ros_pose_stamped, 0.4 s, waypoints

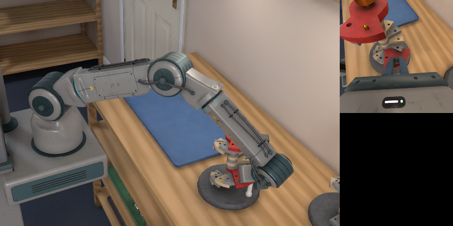R 525 -351 115, 24 67 -70, 95 -32 1, 15. Base. Camera -186 -1152 1024, 40 73 -56, 89 -46 3
pose: {position: {x: 0.5249, y: -0.3513, z: 0.1148}, orientation: {x: -0.749, y: -0.537, z: -0.317, w: 0.223}}
gripper: {position: 0.0146}
base: {forward: 0.0000, left: 0.0000, turn_left: 0.000}

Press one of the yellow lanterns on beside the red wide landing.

pose: {position: {x: 0.5251, y: -0.3512, z: 0.1108}, orientation: {x: -0.752, y: -0.537, z: -0.311, w: 0.222}}
gripper: {position: 0.0004}
